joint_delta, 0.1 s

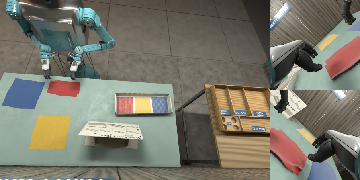R joints -19 19 -40 130 -45 -51 49, 336 -95 921, 46 5 -89, 88 10 47, 35, tips 15 22 124, 21 72 125, 4 72 125. L joints -7 31 -53 133 -45 -64 62, 334 105 925, 45 -5 -89, -89 9 -46, 36, tips 15 -21 125, 21 -72 125, 4 -72 125. Torso joints 395. Base. Camera 963 476 2076, -42 11 -90, 0 99 13

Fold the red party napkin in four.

R501500500500500499500501t500499500i500499501m500500500 L508497502496514497495498t500497500i500502500m500502500
